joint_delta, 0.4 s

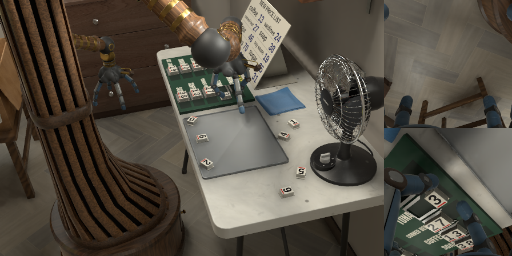R joints 64 54 -119 106 49 -73 -112, 512 -195 805, 0 9 -100, -98 19 1, 44, tips 0 -32 179, 137 0 165, 1 32 178, -146 0 158. L joints -1 -30 23 89 13 -62 65, 198 419 567, 0 0 -100, 0 -100 0, 195, tips 0 110 179, 110 0 179, 0 -110 179, -110 0 179. Torso joints 508. Base. Camera -242 -1572 1774, 31 75 -58, 90 -44 -8

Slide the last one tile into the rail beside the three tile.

R570503522489514482568501t500500500i506500495m500500500r500500500 L500500500500499500500500 B500500500
